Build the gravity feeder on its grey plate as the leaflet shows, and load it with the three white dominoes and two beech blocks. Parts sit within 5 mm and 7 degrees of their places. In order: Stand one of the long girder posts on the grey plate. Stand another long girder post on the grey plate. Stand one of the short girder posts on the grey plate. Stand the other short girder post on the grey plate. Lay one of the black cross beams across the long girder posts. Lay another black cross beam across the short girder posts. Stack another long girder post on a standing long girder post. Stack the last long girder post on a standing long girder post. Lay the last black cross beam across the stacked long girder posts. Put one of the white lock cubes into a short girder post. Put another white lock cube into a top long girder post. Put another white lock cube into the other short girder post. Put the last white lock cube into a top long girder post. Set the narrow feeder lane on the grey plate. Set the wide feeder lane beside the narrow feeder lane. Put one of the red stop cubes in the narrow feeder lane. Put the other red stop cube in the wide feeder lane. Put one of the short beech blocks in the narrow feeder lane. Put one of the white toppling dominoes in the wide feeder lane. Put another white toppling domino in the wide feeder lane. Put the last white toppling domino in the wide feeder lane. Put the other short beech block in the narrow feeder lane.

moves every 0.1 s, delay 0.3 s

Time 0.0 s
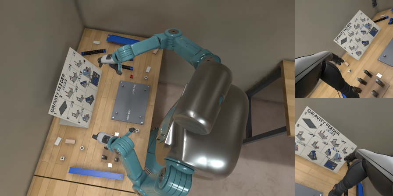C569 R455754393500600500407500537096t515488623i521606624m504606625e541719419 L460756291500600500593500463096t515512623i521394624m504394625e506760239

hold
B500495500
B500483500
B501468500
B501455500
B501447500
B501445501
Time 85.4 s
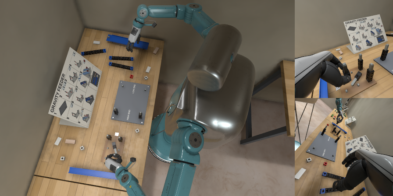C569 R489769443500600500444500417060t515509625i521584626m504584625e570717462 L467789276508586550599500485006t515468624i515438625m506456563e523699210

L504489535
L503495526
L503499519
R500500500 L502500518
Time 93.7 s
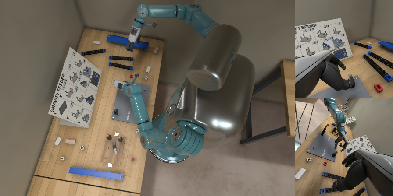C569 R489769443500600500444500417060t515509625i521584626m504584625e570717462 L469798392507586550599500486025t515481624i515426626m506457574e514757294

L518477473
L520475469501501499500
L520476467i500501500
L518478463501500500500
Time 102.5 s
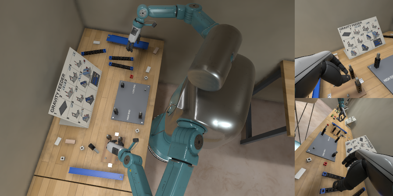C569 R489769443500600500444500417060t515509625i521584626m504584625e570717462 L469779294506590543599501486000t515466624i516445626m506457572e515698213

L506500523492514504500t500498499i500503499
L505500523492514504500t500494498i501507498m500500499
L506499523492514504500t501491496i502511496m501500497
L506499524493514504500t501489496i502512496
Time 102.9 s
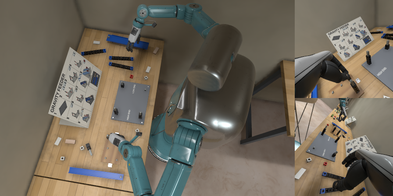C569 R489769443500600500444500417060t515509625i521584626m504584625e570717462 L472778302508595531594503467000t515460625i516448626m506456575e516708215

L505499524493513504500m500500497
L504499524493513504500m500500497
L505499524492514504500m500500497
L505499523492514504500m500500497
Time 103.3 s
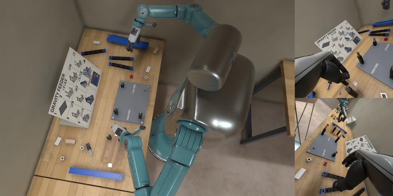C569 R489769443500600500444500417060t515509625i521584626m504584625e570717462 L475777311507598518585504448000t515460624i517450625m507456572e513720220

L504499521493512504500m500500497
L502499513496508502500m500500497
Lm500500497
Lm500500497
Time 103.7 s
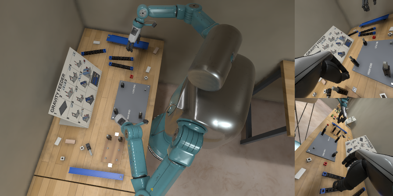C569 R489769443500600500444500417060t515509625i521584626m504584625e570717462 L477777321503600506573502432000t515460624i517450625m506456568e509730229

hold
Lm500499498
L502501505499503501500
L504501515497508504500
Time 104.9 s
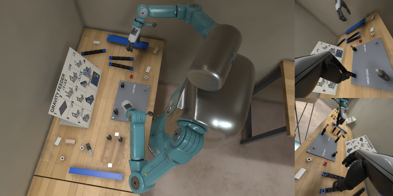C569 R489769443500600500444500417060t515509625i521584626m504584625e570717462 L481778338488599497548503412000t515460624i517450625m506455563e503741247

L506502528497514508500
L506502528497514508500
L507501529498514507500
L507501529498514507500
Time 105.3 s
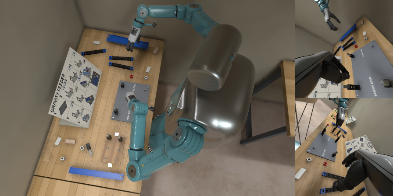C569 R489769443500600500444500417060t515509625i521584626m504584625e570717462 L484778351477597496529503404000t515460624i517450625m506455563e499745258

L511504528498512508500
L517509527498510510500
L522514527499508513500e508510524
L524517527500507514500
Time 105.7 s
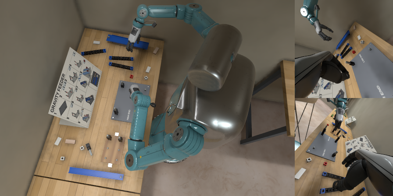C569 R489769443500600500444500417060t515509625i521584626m504584625e570717462 L486779363466594498508501400000t515460624i517450625m506455563e496746269

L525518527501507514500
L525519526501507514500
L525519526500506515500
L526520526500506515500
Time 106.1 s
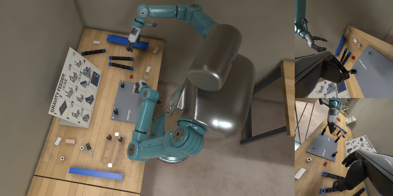C569 R489769443500600500444500417060t515509625i521584626m504584625e570717462 L494784374450587502496500400000t515460624i517450625m506455563e500750279

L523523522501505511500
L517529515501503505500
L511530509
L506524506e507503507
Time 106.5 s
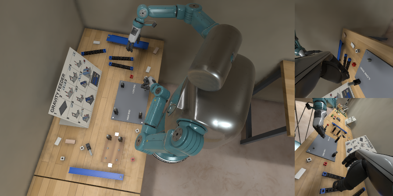C569 R489769443500600500444500417060t515509625i521584626m504584625e570717462 L505792385433574508487499401000t515460624i517450625m506455563e509756289

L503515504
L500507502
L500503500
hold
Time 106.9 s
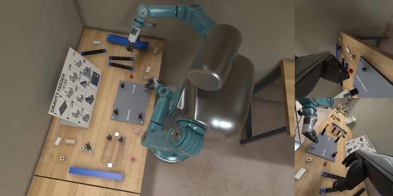C569 R489769443500600500444500417060t515509625i521584626m504584625e570717462 L510803390430571510484499401000t515460624i517450625m506455563e515758293

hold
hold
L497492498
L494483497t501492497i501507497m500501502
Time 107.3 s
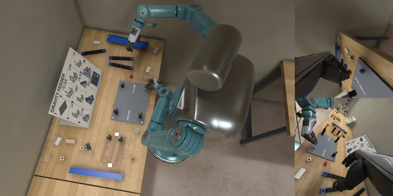C569 R489769443500600500444500417060t515509625i521584626m504584625e570717462 L510805390430571511484499401000t515460624i517450625m506455563e516758294

L490473496t501500499i500497500m500501506
L486468494500499500500t500501500i499496500m500503508
L483474491500496497500t500507500i499491500m500501508
L483484489501491493500t500503501i499496500m500499506
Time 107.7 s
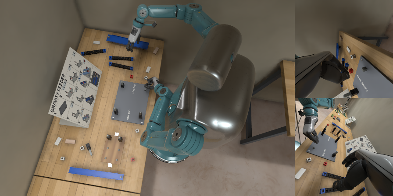C569 R489769443500600500444500417060t515509625i521584626m504584625e570717462 L509800389430571511484500401000t515460624i517449625m506456564e514758293

L482489489502488490500t500505500i499494500e493497494
L482490489502488489500
L481490489502488490500t500503500
L482491489502488490500t501503500i500497500
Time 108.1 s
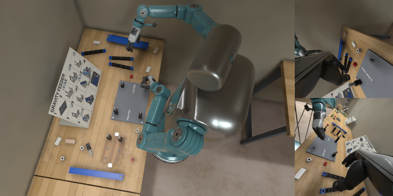C569 R489769443500600500444500417060t515509625i521584626m504584625e570717462 L502791385435576506493501400000t515464624i516442625m506457574e510756290

L482491489502488490500i500498500
L482491489502488490500t500502500i500498500
L482491489502488490500
L482492488502488490500t500502500i500498500
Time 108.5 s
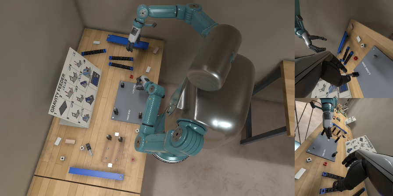C569 R489769443500600500444500417060t515509625i521584626m504584625e570717462 L495787381447585498510504401005t515468624i516439625m506456574e507755288

L481492488502488490500
L480492488502488490500
L481492487502488490500
L482492486503488490500t500501500i499499500
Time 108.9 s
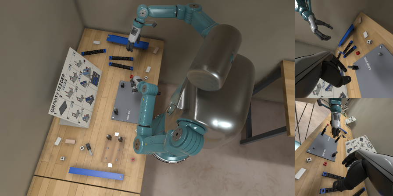C569 R489769443500600500444500417060t515509625i521584626m504584625e570717462 L487784376461592492528503404008t515470624i516437625m506456574e506754286

L481494484505487492500
L480497481506487494500t500501500i500498500
L480500480507487494500t500501500
L480501479508487494500t500502500
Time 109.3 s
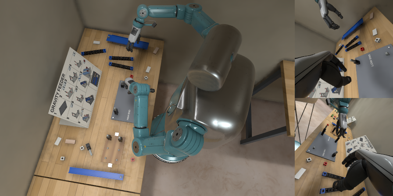C569 R489769443500600500444500417060t515509625i521584626m504584625e570717462 L480780371477597490544501410010t515471624i515436625m506456574e504753285

L480500481508487495500
L481500482507487495500i499499500
L480500482507487495500e501498485
L480500481508488494500t500501500i500499500
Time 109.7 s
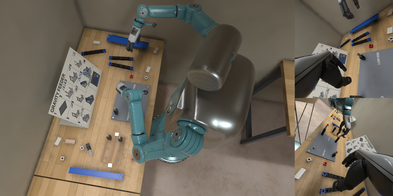C569 R489769443500600500444500417060t515509625i521584626m504584625e570717462 L471780363488599496561505421012t515472624i516435625m506456574e505754278

L479500481508488494500i500499500
L480500482507488495500
L487500489504492497500
L496501496
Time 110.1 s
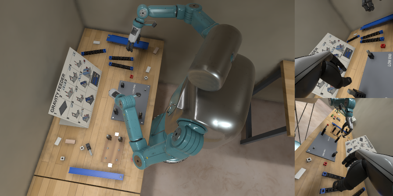C569 R489769443500600500444500417060t515509625i521584626m504584625e570717462 L463780356496600506575507434013t515473624i515434625m506456574e506753271

hold
L500500500
hold
L496499496502497499500i500499500
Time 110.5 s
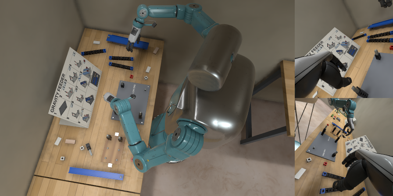C569 R489769443500600500444500417060t515509625i521584626m504584625e570717462 L459780352500599511581507442014t515473624i515433625m506456574e507753268

L488500487505492497500
L481500480507489495500t500501500i500499500
L479501478507487494500
L479501479508487494500t500502500i500499500
L480501479508487494500
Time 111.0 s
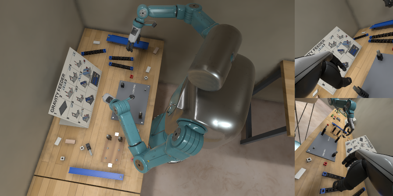C569 R489769443500600500444500417060t515509625i521584626m504584625e570717462 L456780350501599514584507446014t515473624i515433625m506456574e507753267

L480500479508487495500i500498500
L481501478507487495500
L483502475507487496500
L487505469508487499500
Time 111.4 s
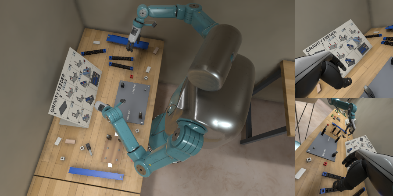C569 R489769443500600500444500417060t515509625i521584626m504584625e570717462 L448780342506597525593504463016t515475624i515432625m506456574e508753263

L490507464508487501500
L491507463508486501500
L491507464509486501500
L492508463509486502500
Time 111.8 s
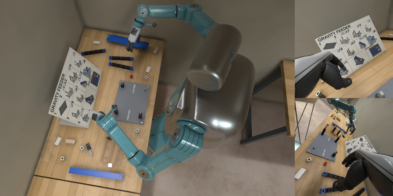C569 R489769443500600500444500417060t515509625i521584626m504584625e570717462 L440781332506593537598501481017t515475624i515430625m506456574e511753259

L493508462508487502500
L493509464508487502500
L493509464508486501500
L493509464508486501500
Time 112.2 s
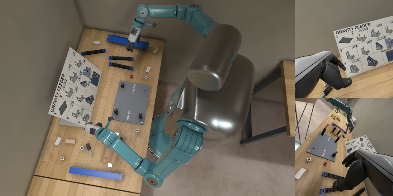C569 R489769443500600500444500417060t515509625i521584626m504584625e570717462 L435784317496587549600503501017t515475624i515430625m506456574e520754251

L492508463508486501500
L492509463508487502500
L491509464509487502500
L492508465509486501500
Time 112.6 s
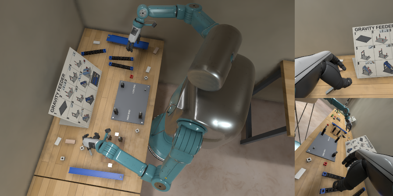C569 R489769443500600500444500417060t515509625i521584626m504584625e570717462 L431787302485581557598503521017t515475624i515430625m506456574e528754248

L493513474506489501500
L496523488503494501500
L497531498
L498535502
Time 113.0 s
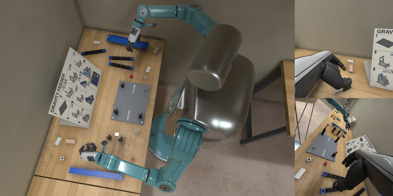C569 R489769443500600500444500417060t515509625i521584626m504584625e570717462 L427790287472572563592501540017t515475624i515430625m506456574e533755247

L499533502
L499528502
L499519501
L499510502
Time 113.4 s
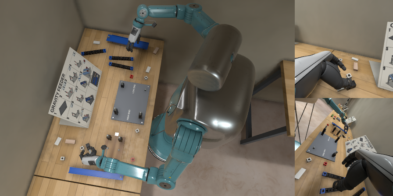C569 R489769443500600500444500417060t515509625i521584626m504584625e570717462 L425802285468570564590500545017t515475624i515430625m506456574e532756250

L500503501
hold
hold
hold
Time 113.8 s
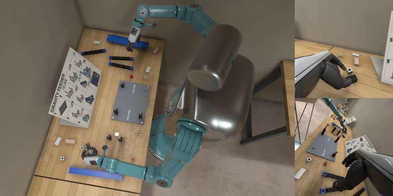C569 R489769443500600500444500417060t515509625i521584626m504584625e570717462 L425810285468570564589500545017t515475624i515430625m506456574e530756251

L500504500
L499507500500501499500
L498511501
L497513501499501500500
L497513502
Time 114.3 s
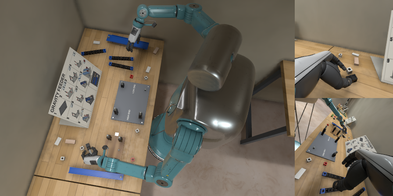C569 R489769443500600500444500417060t515509625i521584626m504584625e570717462 L425811285468571563589500545017t515475624i515430625m506456574e530756252

L497510503
L498508504
L500508505
L499507504
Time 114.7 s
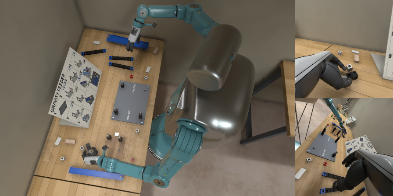C569 R489769443500600500444500417060t515509625i521584626m504584625e570717462 L424816286470571563590500543017t515475624i515430625m506456574e526756252

L499506503
L500504502
L500502501
hold
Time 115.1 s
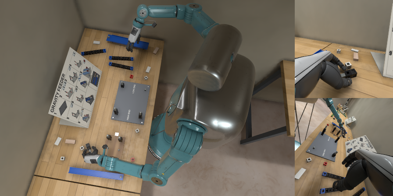C569 R489769443500600500444500417060t515509625i521584626m504584625e570717462 L423820288469571563590500543017t515475624i515430625m506456574e524756254

hold
L499500499t501499500i500501500
Lt501497500i500503500m500501499
L499500499t500499500i500501500m500501500
Lt500496500i500504500
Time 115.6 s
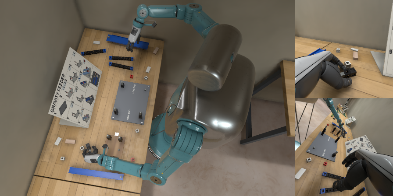C569 R489769443500600500444500417060t515509625i521584626m504584625e570717462 L423821288470571563590500543017t515475624i515430625m506456574e523756254

Li500504500
Lt500497500i500504500
Lt500497500i500504500
L500500500501500500500t500497500i500504500
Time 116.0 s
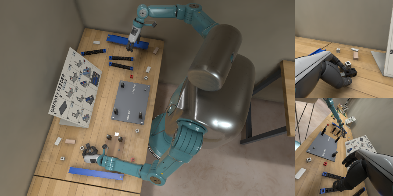C569 R489769443500600500444500417060t515509625i521584626m504584625e570717462 L423821288469571563590500543013t515473624i515433625m507457574e523756254

Lt500497500i500505500
Lt500498499i500503499
Lt500494498i501506498m500500497
Lt500493498i501506498
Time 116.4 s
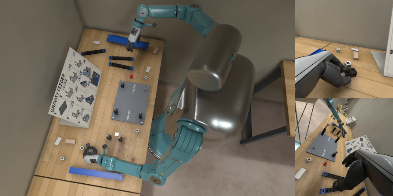C569 R489769443500600500444500417060t515509625i521584626m504584625e570717462 L423821288470571563590500543008t515470624i515437626m507457574e523756254

Lt500492498i501507498m500500497
Lm500500497
Lm500500497
Lm500500497
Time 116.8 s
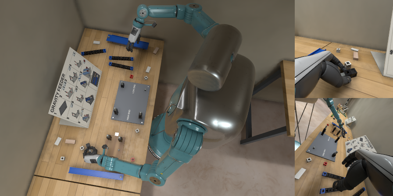C569 R489769443500600500444500417060t515509625i521584626m504584625e570717462 L423821288470571564590500543007t515469624i516438625m507457572e523755254

hold
L500499500t501493498m500500497
L500497500
L500495501m500500497
L500493501
L500492500m500499498
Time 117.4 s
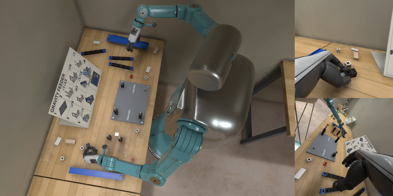C569 R489769443500600500444500417060t515509625i521584626m504584625e570717462 L423821288469571564590500543007t515469624i515438625m507457567e523755253

L500491499
L499491498
L499491499
L500492499
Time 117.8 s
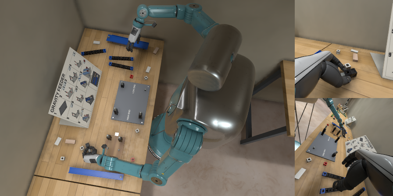C569 R489769443500600500444500417060t515509625i521584626m504584625e570717462 L423818288470571564590500543007t515469624i515438625m507456564e524756254

L501494500
L500496500
hold
hold
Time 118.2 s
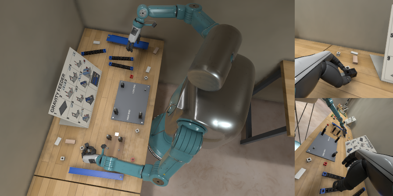C569 R489769443500600500444500417060t515509625i521584626m504584625e570717462 L423814288470571564590500543007t515469624i515438625m507456564e526756253

hold
L501494500
L502487500
L501479501
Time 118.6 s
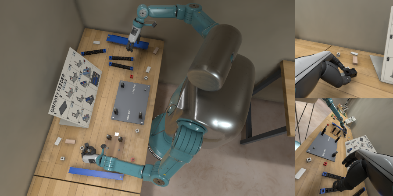C569 R489769443500600500444500417060t515509625i521584626m504584625e570717462 L423813288470571564590500543007t515469624i515438625m507456564e526756253

L501475503500501500500e506499494
L503478508498504499500
L504483513496506499500
L505487517495508498500
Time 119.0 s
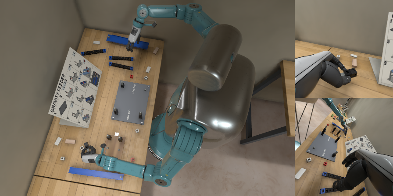C569 R489769443500600500444500417060t515509625i521584626m504584625e570717462 L423807288469571564590500543007t515469624i515438625m507456564e528757252

L506489519495509498500
L506490520494509499500
L505490520494509499500
L505489520494509498500
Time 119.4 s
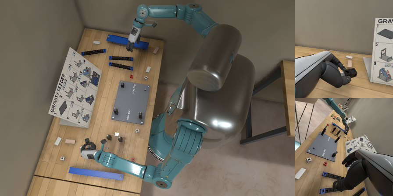C569 R489769443500600500444500417060t515509625i521584626m504584625e570717462 L425800293477575562594500535007t515469624i515438625m507456564e529756250

L506489520495509498500
L507490522495509498500
L506490522495509498500
L506489521494509498500
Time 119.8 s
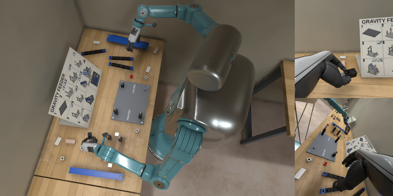C569 R489769443500600500444500417060t515509625i521584626m504584625e570717462 L428796301486581557597501523007t515469624i515438625m507456564e526755250

L506489521494509499500
L505491522494509499500
L503494524495509499500
L503496527495510500500
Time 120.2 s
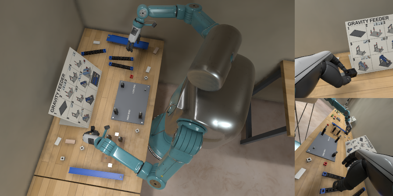C569 R489769443500600500444500417060t515509625i521584626m504584625e570717462 L432792310494585552600500510007t515469624i515438625m507456564e522754250

L504497528495510500500
L505497528495509500500
L505496527495509500500
L505497527495509501500
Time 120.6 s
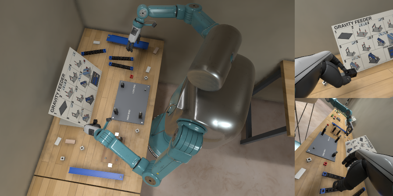C569 R489769443500600500444500417060t515509625i521584626m504584625e570717462 L434790320501589545600501496007t515469624i515438625m507456564e517753253

L505498527495509501500
L505499527494509500500
L504498526495509500500
L503498522496507500500
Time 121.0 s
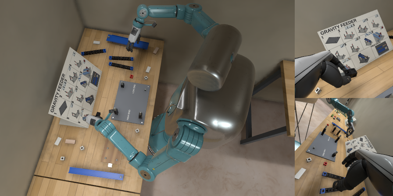C569 R489769443500600500444500417060t515509625i521584626m504584625e570717462 L437788331506593538599501483007t515469624i515438625m507456564e512754259

L502499516497505500500
L501500509498503500500
hold
hold
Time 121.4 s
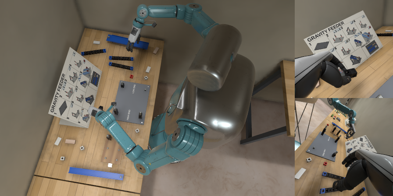C569 R489769443500600500444500417060t515509625i521584626m504584625e570717462 L439788341509595530596500472007t515469624i515438625m507456564e507753266

hold
L502499506499502501500
L505498513497504502500
L507496521496507502500
L509495526494508502500
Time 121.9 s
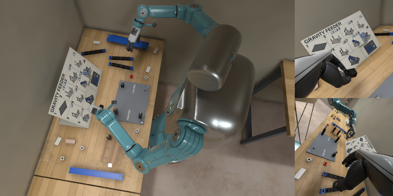C569 R489769443500600500444500417060t515509625i521584626m504584625e570717462 L439788342510595529595499470007t515469624i515438625m507456564e506753267

L510496528493509503500
L511496528493509503500
L511496527494509503500
L512496527494510503500
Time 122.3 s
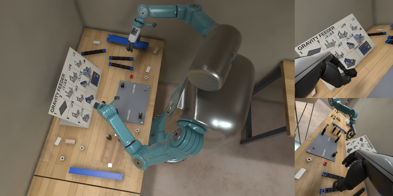C569 R489769443500600500444500417060t515509625i521584626m504584625e570717462 L442787350509597522593500462007t515469624i515438625m507456564e504753272

L511497526494510503500
L512498524494510503500
L513500516495509504500
L514500510496509505500
